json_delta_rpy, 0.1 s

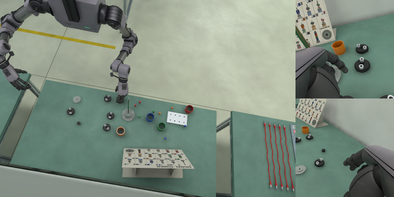R 421 -290 237, -21 37 -91, 87 50 0, 96, tips 15 -12 123, 26 105 124, 5 106 125, -16 106 122, -40 102 103. L 363 297 105, 12 -29 -95, -92 -38 0, 48, tips 15 -3 124, 24 -89 126, 5 -43 74, -11 -40 66, -27 -38 59. Base. Camera 954 482 1452, -42 3 -91, -15 98 10

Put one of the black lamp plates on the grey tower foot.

{"left": {"position": {"x": 11.2, "y": 0.4, "z": -3.7}, "rotation": {"roll": -0.6, "pitch": 0.1, "yaw": 4.3}}}
